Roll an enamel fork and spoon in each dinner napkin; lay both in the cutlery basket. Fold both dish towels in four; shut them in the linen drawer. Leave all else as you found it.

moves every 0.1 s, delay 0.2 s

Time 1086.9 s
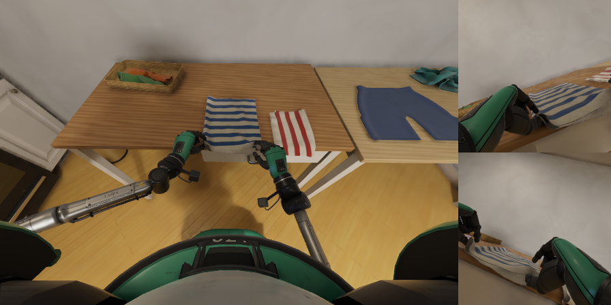C557 R528620331457551575499417556015t515526624i515568625m507543574r490540566l478539560e564599203 L479620339542571557501562421000t515463625i516442626m506457574r490460566l479461560e391576248 E500552

Lt500493500i501507499
hold
Lt500492497i501508497m500500499
Lt502483494i503517494m500500497r500500497l500500498
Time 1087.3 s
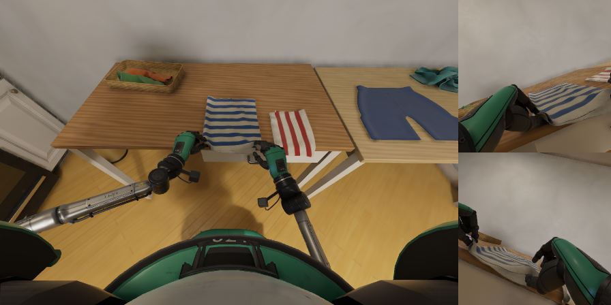C557 R528620331457551575499417556015t515526624i515568625m507543574r490540566l478539560e564599203 L479620339542571557501562421000t515460626i516445627m506457574r490460566l479461560e391576248 E500552

Lt502476491i504522491
Lt502474491i504521491m500500497r500500497l501500497
Lm500500497r500500497l501499497
Lm500500497r500500497
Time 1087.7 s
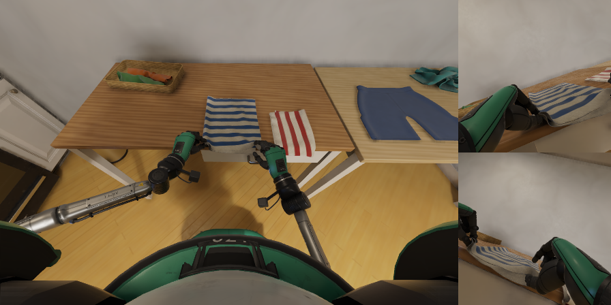C557 R528620331457551575499417556015t515526624i515568625m507543574r490540566l478539560e564599203 L479620339542571557501562421000t515462626i518448626m506456572r490460564l479461558e391576248 E500552

Lm500500497r500500497l500500498
Lm500500497r500500497l500500498
Lm500500497l500500498
R499501499502500500500t500494500i500505500 Lm500500497r500499497l500499498
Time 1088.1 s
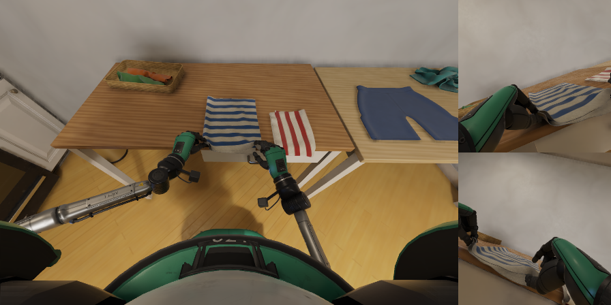C557 R528620331457551575499417556015t515526624i515568625m507543574r490540566l478539560e564599203 L479620339542571557501562421000t514460626i516446626m506456569r490460561l479460555e391576248 E500552

R496504498505500500500t500489500i500511500 Lm500500497l500499498
R493507496508500500500t500484500i500516500
R492508496510500500500t500487500i500513500e477501503 Lm500499498r499499499l500499499
R494511498508500500500e486502506 Ll500499499
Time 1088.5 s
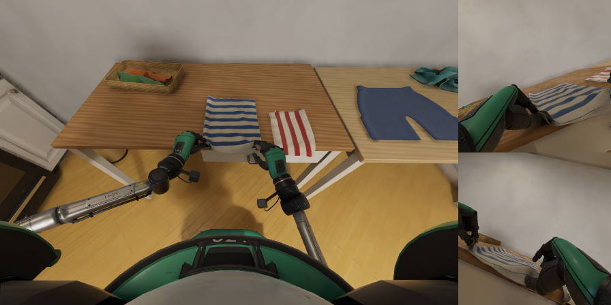C557 R528621331457548576499415553022t515521624i515573625m507543574r490540566l478539560e561599202 L479620339542571557501562421000t514460626i516446626m506456565r490459558l479459552e391576248 E500552

R497516502504500500500e497504510 Lm500499499
R499516506e504505511 Lr500499499
R500509508e507505511
R500502509500500500500e506504509 Lr500499499
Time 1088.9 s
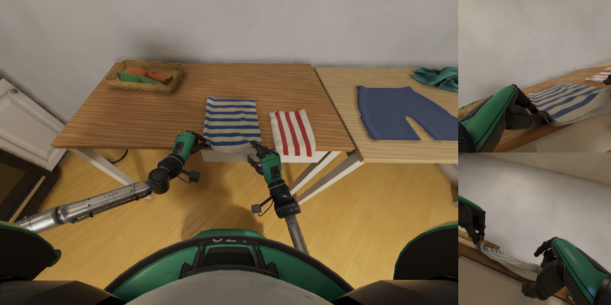C557 R525625330457540581500410544041t515508624i515585625m507543574r490540566l478539560e555600204 L479620339542571557501562421000t514460626i516446626m506455563r490458557l478458551e392576248 E500552

R500498510e504503508
R500498510e502503508
R500498510e501503508
R499498507
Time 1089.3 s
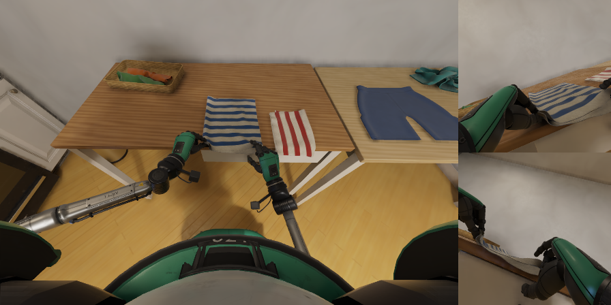C557 R525627334457540581500410544042t515508624i515586625m507543574r490540566l478539560e557602209 L479620339542571557501562421000t514460626i516446626m506455563r490457556l478458551e391576248 E500552

R499494504
R499490501
R500489500
R501489500
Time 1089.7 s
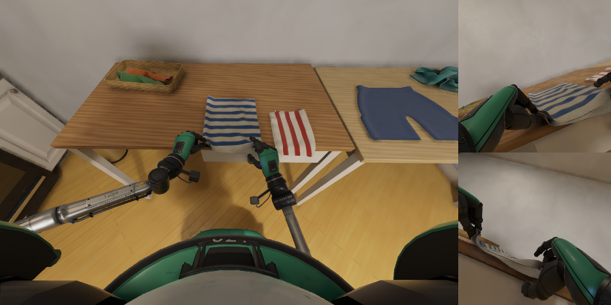C557 R525626337457540581500410544042t515508624i515586625m507543574r490540566l478539560e557603211 L479620339542571557501562421000t514460626i516446626m506455563r490457556l478458551e391576248 E500552

R501489501
R500490501
R500490501
R500491500
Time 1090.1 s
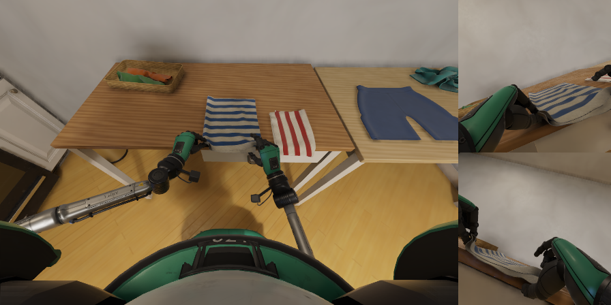C557 R525621337457540581499410544042t515508624i515586625m507543574r490540566l478539560e558602210 L479620339542571557501562421000t514460626i516446626m506455563r490457556l478458551e391576248 E500552

R501491500
R501491501
R500491502
R500492502
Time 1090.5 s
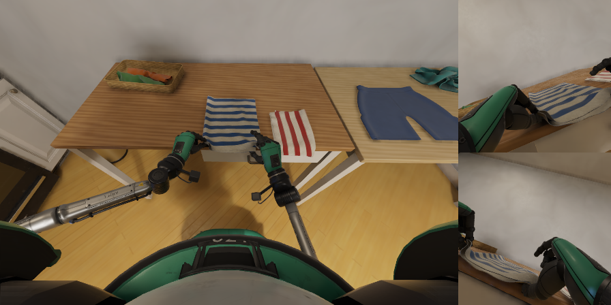C557 R525618338457540581499410544042t515508624i515586625m507543574r490540566l478539560e559602209 L479620339542571557501562421000t514460626i516446626m506455563r490457556l478458551e391576248 E500552

hold
hold
hold
hold
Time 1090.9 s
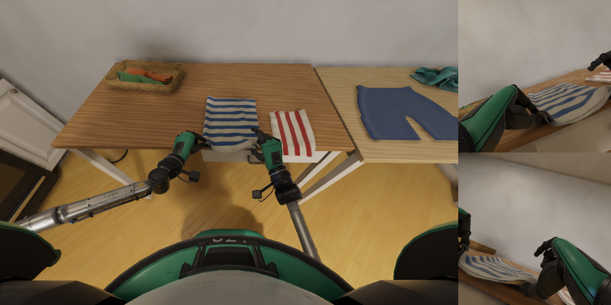C557 R525615338457540581499410544042t515508624i515586625m507543574r490540566l478539560e560602209 L479620339542571557501562421000t514460626i516446626m506455563r490457556l478458551e391576248 E500552

R500499503496500500500t500505500i500495500
R500498506492500500500
R500498508491500500500t500505500i500495500
R500499507490500500500t500501500
R500499507489500500500t500507500i500493500m500500499r500501499l501500499
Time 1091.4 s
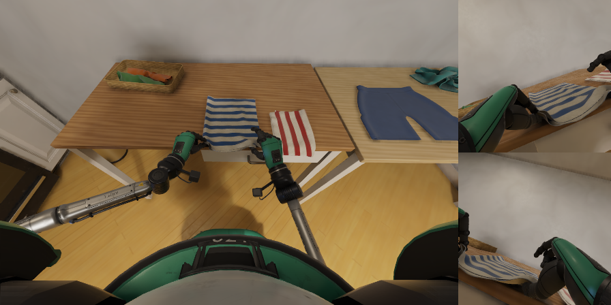C557 R525615339457544579500413549037t515511624i515582625m507543574r490540566l478539560e563602210 L479620339542571557501562421000t514460626i516446626m506455563r490457556l478458551e391576248 E500552

R500500507488500500500t500499500i500499500m500501500r500501500l501500500
R500501507488500500500t500506499i500493499m500500499r500500499l500500499
R500502506489500500500t500499500i500503500m500500501r500500501l500500501e542493523
R501501503493500499500e530494517
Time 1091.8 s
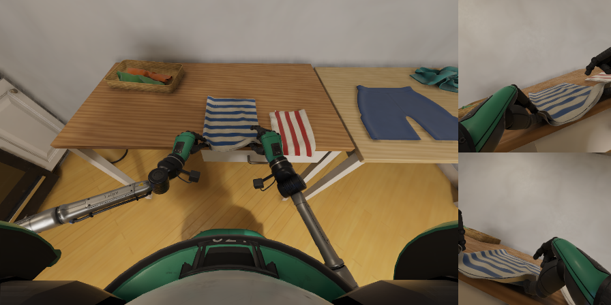C557 R525615342457556571499421561029t515516624i515577625m507543574r490540565l479539559e575602215 L479620339542571557501562422000t514460626i516446626m506455563r490457556l478458551e391576248 E500552

R501500501
hold
hold
hold
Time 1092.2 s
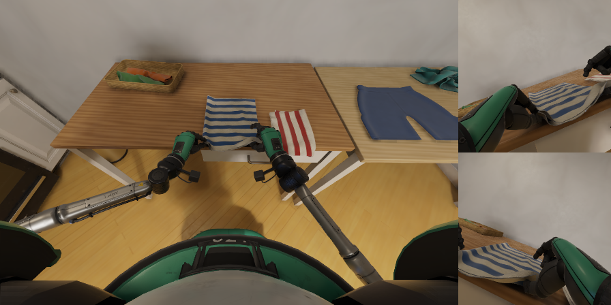C557 R525616343457563565499428569031t515515624i515579625m507543574r490540566l479539560e586600222 L479620339542571557501562421000t514460626i516446626m506455563r490457556l478458551e391576248 E500552

hold
R500502498t500505500i500495500
R500504495
R500506494t500505500i500495500
R500505494t500504500i500495500
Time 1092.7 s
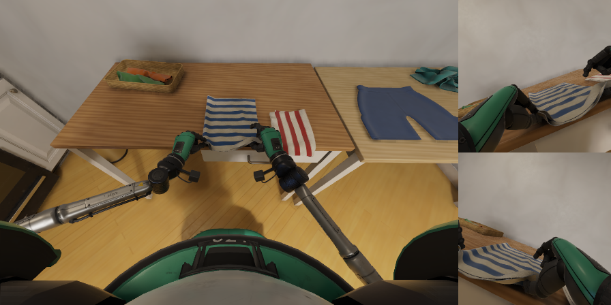C557 R525616343457563565499428569031t515515624i515579625m507543574r490540566l479539560e586600221 L479620339542571557501562421000t514460626i516446626m506455563r490457556l478458551e391575248 E500552

R500506495t500504500i500495500
R500505495t500504500i500495500
R500504496t500504500i500495500
R500503496t500504500i500495500
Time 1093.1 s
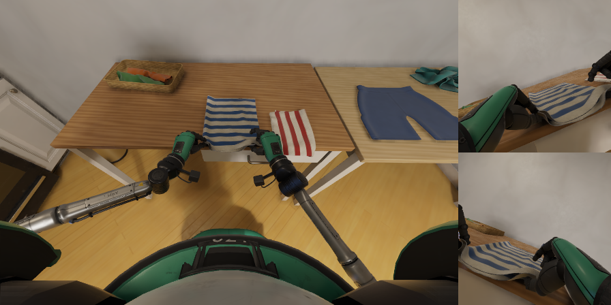C557 R525618341457563565499428569021t515521625i515572625m507543574r490540566l479539560e584601218 L479620339542571557501562421000t514460626i516446626m506455563r490457556l478458551e391575248 E500552

R500502498t500505500i500495500
Rt500505500i500495500
Rt500505500i500495500
Rt500505500i501495500
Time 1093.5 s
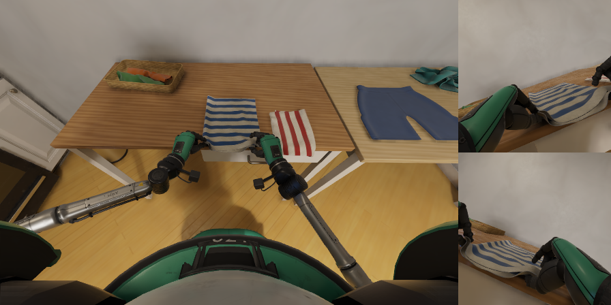C557 R525620339457563565499428569014t515526625i515566625m507543574r490540566l479539560e582601216 L479620339542571557501562421000t514460626i516446626m506455563r490457556l478458551e391575248 E500552

Rt500505500i501495500
Rt500505500i501495500
Rt500505500i500495500
Rt499505500i500494500
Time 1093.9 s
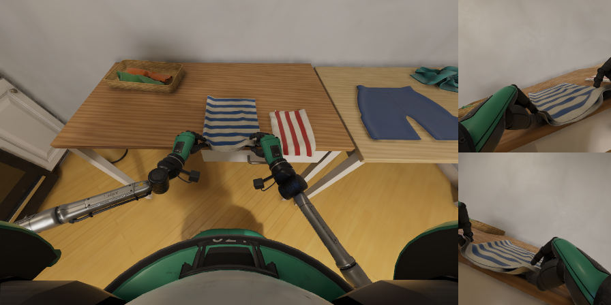C557 R525620339457563565499428569005t515532625i516560626m507543574r490540566l479539560e582601216 L479620339542571557501562421000t514460626i516446626m506455563r490457556l478458551e391575248 E500552

Rt499505500i500494500
Rt500506499i501494499
Rt500506499i501493498
Rt500508499i501493498
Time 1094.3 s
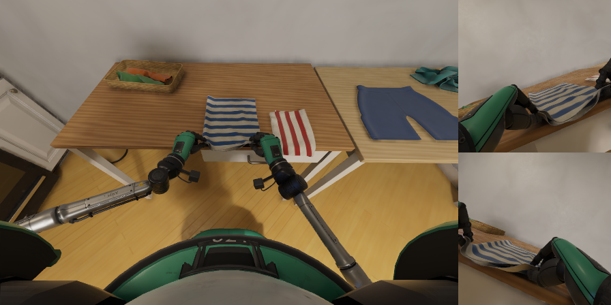C557 R525620339457563565499428569000t515537625i516555626m507543574r490540566l479539560e582601216 L479620339542571557501562421000t514460626i516446626m506455563r490457556l478458551e391575248 E500552

Rt501506498i501494498l500500499
Rt502513496i502487496m500500497r500500498l500500498
Rt503519492i504480492r500500497l501500497
Rt503521492i504479491m500500497
Rm500500497r500500497l501501497e507498503
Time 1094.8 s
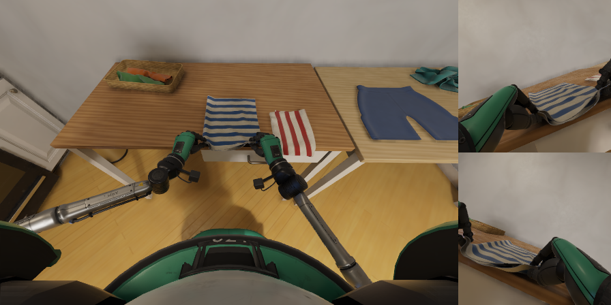C557 R525620339457563565499428569000t514538625i516553626m507543573r490540565l479539559e582601216 L479620339542571557501562421000t514460626i516446626m506455563r490457556l478458551e391575248 E500552

Rt503524492i504480492m500500497r500500497e513497506
Rm500500497l500500498e516495508
Rm500500497r500500497l500500498e520494511
Rm500500497l500500498e526491515
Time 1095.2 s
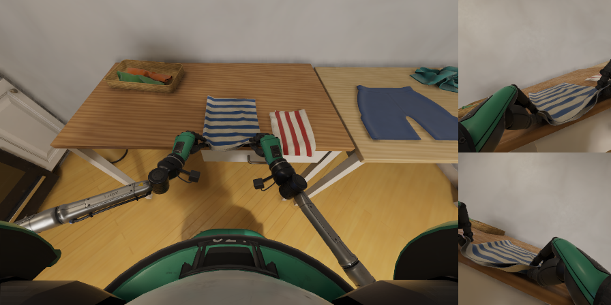C557 R525620339457563565499428569000t514538625i516552626m507543569r491540561l479540556e585600217 L479620339542571557501562421000t514460626i516446626m506455563r490457556l478458551e391575248 E500552

Rm500500497r499500497l500501498e532488521
Rm500500497l500501498e535484527
R500500500r500501498l500501498e535481531
Rm500501498e533479534
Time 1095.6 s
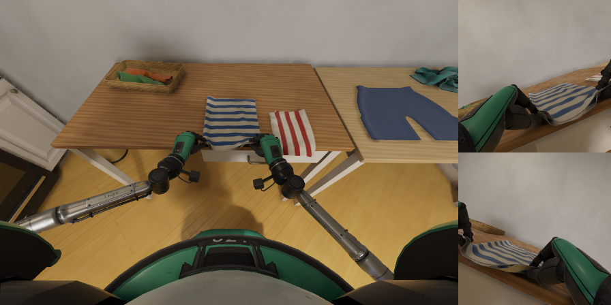C557 R525620340457563565499428569000t514538626i516552626m507544565r490540559l479540553e594597224 L479620339542571557501562421000t514460626i516446626m506455563r490457556l478458551e391576248 E500552

Rl500501499e529477535
Rm500501499r499501499e520481527
hold
Rr499501499
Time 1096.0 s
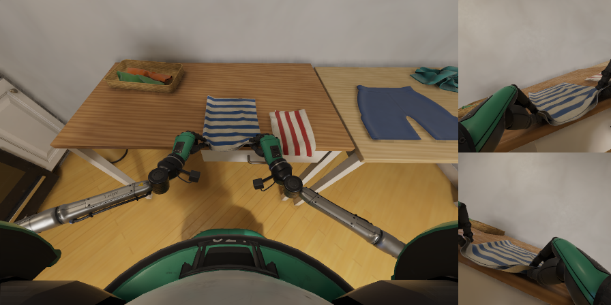C557 R525620339457563565499428569000t514538626i516552626m507544563r491541557l478541551e607588237 L479620339542571557501562421000t514460626i516446626m506455563r490457556l478458551e391576248 E500552

Rr500502499
hold
hold
hold
R501494501497496505500 L499494500499500500500
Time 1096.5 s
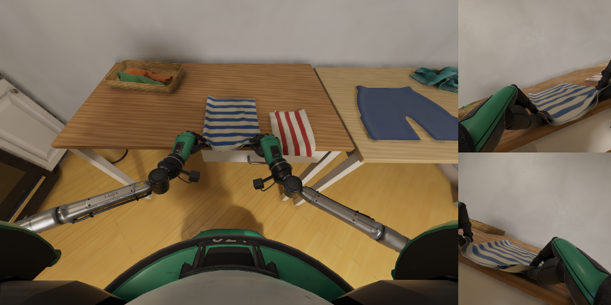C557 R525620340457563565499428569000t514538626i516552626m507545563r490543556l478542551e610586240 L479620339542571557501562421000t514460626i516446626m506455563r490457556l478458551e391576248 E500552

R502488502494492510500 L499487500497500500500
R504484503493490512500 L500482501496500500500
R504484502493490512500 L500482501496500500500
R503484501492490512500 L500483501496500501500e493487507
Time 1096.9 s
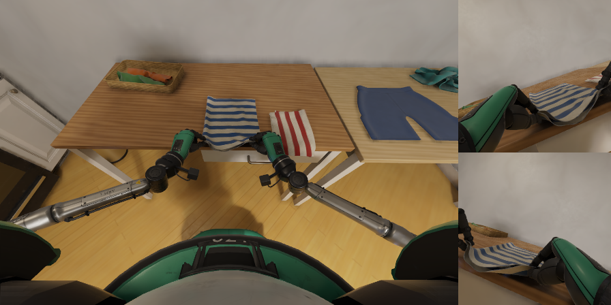C557 R525617340447562558500432573000t514538626i516552626m507545563r490543556l478542551e612584241 L479617339542572555501560420000t514460626i516446626m506455563r490457556l478458551e390574248 E500552

R501484501493490511500 L500483500497500500500e494487507
R501485502494491510500 L500484500497500500500
R496484503495491510500e481523482 L499486500497500500500
R499486502495493508500e462540467 L499486500497501500500
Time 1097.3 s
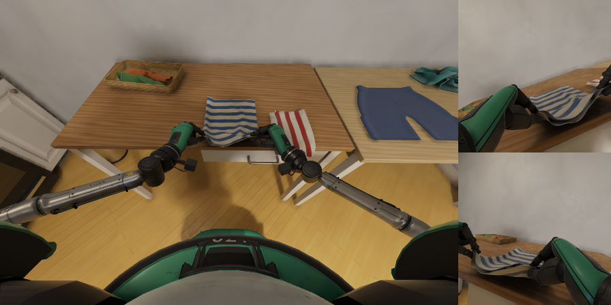C557 R525610340431557543499439580000t514538626i516552626m507545563r490543556l478542551e616579241 L478610339542575551502556417000t514460626i516446626m506455563r490457556l478458551e388569251 E500552

R504488500495497503500e464534469 L499485500496500500500
R505487499494501499500 L500482500495500500500
R502482500494502498500 L500481501494500500500
R501478501493502498500 L500478501493500500500
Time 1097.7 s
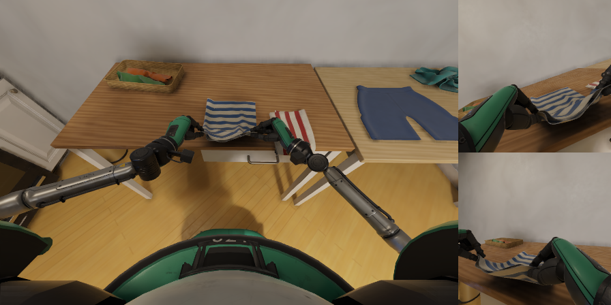C557 R525605340423555534498445584000t514537626i516552626m507545563r490543556l478542551e605590232 L478604339542577547501551414000t514460626i516446626m506455563r490457556l478458551e386565252 E500552

R500475501493502497500 L500476501493500500500
R500474500493502497500 L500475501493500500500
R500475500493502497500 L500475501493500500500
R499475500493501497500 L500475501493500500500
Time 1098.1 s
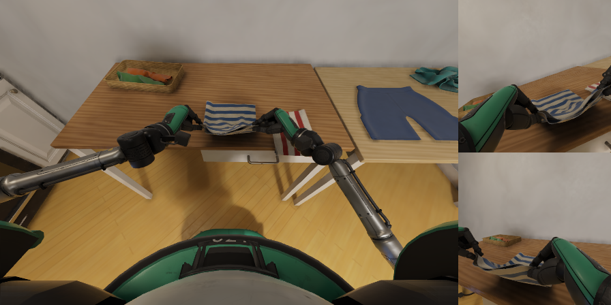C557 R526596340426560530499454589000t514537626i516552626m507545563r490543556l478542551e596597229 L478595339542582540501543410000t514460626i516446626m506455563r490457556l478458551e385560255 E500552

R498475500493501496500 L500476501493500500500
R498475500494502493500 L500477501494501500500
R498476500495503491500 L500477501495501501500
R498477500495503490500 L500477500495500501500
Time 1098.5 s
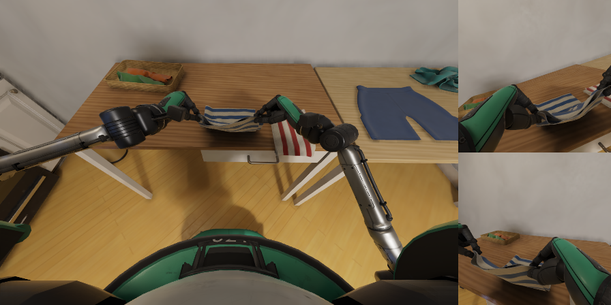C557 R526586340430567525499463593000t514537626i516552626m507545563r490543556l478542551e592599234 L478586339542585531502534406000t514460626i516446626m506455563r490457556l478458551e384555258 E500552

R499478501495503490500 L500477500495500500500
R499477501495503490500 L500478500495500500500
R499477501495503490500 L500478501495500500500
R498477500495503490500 L500478502495500500500e501490509
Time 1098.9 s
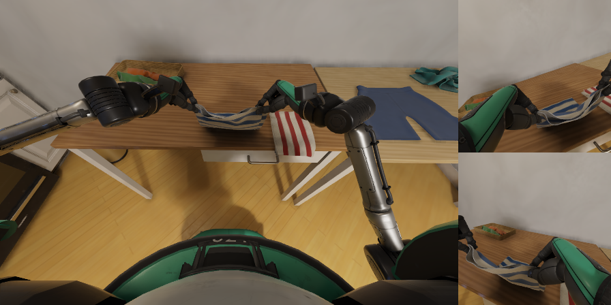C557 R525578340441578523498470595000t514537626i516552626m507545563r490543556l478542551e591598245 L478576339542587525501527404000t514460626i516446626m506455563r490457556l478458551e384552260 E500552

R499482500496502492500 L500484501496500500500
L500492501
R500498499500500498500 L500498500
hold
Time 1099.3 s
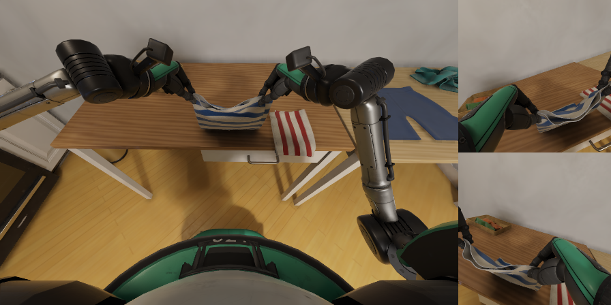C557 R525570340452585521499476597000t514537626i516552626m507545563r490543556l478542551e590594259 L478569339542588520501521402000t514460626i516446626m506455563r490457556l478458551e385548264 E500552

R500499500500500500500
hold
hold
hold
